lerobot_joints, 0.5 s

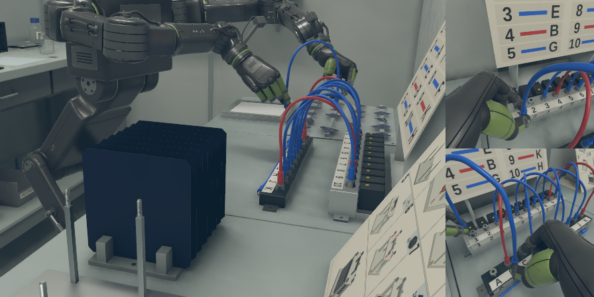R joints 86 20 -92 106 34 -83 138, 551 29 133, 36 49 -79, 82 -58 2, 0, tips 15 36 124, 16 57 126, 7 45 63, -10 43 56, -22 42 51. L joints 98 40 -106 86 67 -34 91, 653 118 145, 16 -60 -78, -97 -26 0, 0, tips 16 -37 124, 17 -57 125, 7 -45 63, -10 -42 56, -22 -41 51. Torso joints 373. Base. Camera 1102 -1060 391, -53 79 -31, 83 56 2
{"right_j1.pos": 86.2, "right_j2.pos": 19.8, "right_j3.pos": -91.9, "right_j4.pos": 105.5, "right_j5.pos": 34.2, "right_j6.pos": -82.9, "right_j7.pos": 138.2, "right_grip.pos": 0, "right_thumb_x.pos": 14.8, "right_thumb_y.pos": 36.0, "right_thumb_z.pos": 124.3, "right_index_x.pos": 16.2, "right_index_y.pos": 56.6, "right_index_z.pos": 126.2, "right_middle_x.pos": 6.7, "right_middle_y.pos": 44.8, "right_middle_z.pos": 62.6, "right_ring_x.pos": -10.0, "right_ring_y.pos": 42.7, "right_ring_z.pos": 55.6, "right_little_x.pos": -21.9, "right_little_y.pos": 41.8, "right_little_z.pos": 50.8, "left_j1.pos": 97.7, "left_j2.pos": 39.7, "left_j3.pos": -105.7, "left_j4.pos": 85.8, "left_j5.pos": 67.4, "left_j6.pos": -33.7, "left_j7.pos": 91.0, "left_grip.pos": 0, "left_thumb_x.pos": 16.3, "left_thumb_y.pos": -36.6, "left_thumb_z.pos": 123.6, "left_index_x.pos": 17.1, "left_index_y.pos": -57.1, "left_index_z.pos": 124.9, "left_middle_x.pos": 6.8, "left_middle_y.pos": -45.4, "left_middle_z.pos": 62.5, "left_ring_x.pos": -10.1, "left_ring_y.pos": -42.4, "left_ring_z.pos": 56.0, "left_little_x.pos": -21.5, "left_little_y.pos": -41.5, "left_little_z.pos": 51.0, "t1.pos": 373.0, "forward.pos": 0.0, "left.pos": 0.0, "turn_left.pos": 0.0}

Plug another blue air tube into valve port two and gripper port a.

{"right_j1.pos": 83.3, "right_j2.pos": -0.1, "right_j3.pos": -92.9, "right_j4.pos": 83.3, "right_j5.pos": 32.6, "right_j6.pos": -96.7, "right_j7.pos": 149.2, "right_grip.pos": 0, "right_thumb_x.pos": 16.3, "right_thumb_y.pos": 49.4, "right_thumb_z.pos": 120.7, "right_index_x.pos": 17.7, "right_index_y.pos": 43.2, "right_index_z.pos": 121.3, "right_middle_x.pos": 6.6, "right_middle_y.pos": 44.3, "right_middle_z.pos": 63.2, "right_ring_x.pos": -10.0, "right_ring_y.pos": 42.7, "right_ring_z.pos": 55.6, "right_little_x.pos": -21.1, "right_little_y.pos": 40.9, "right_little_z.pos": 51.4, "left_j1.pos": 92.6, "left_j2.pos": 26.4, "left_j3.pos": -103.7, "left_j4.pos": 61.8, "left_j5.pos": 83.2, "left_j6.pos": -29.9, "left_j7.pos": 71.5, "left_grip.pos": 0, "left_thumb_x.pos": 18.5, "left_thumb_y.pos": -51.7, "left_thumb_z.pos": 117.9, "left_index_x.pos": 18.8, "left_index_y.pos": -42.5, "left_index_z.pos": 118.8, "left_middle_x.pos": 6.8, "left_middle_y.pos": -45.5, "left_middle_z.pos": 62.6, "left_ring_x.pos": -10.6, "left_ring_y.pos": -42.0, "left_ring_z.pos": 56.3, "left_little_x.pos": -21.1, "left_little_y.pos": -41.4, "left_little_z.pos": 51.0, "t1.pos": 370.8, "forward.pos": 0.0, "left.pos": 0.1, "turn_left.pos": 0.0}
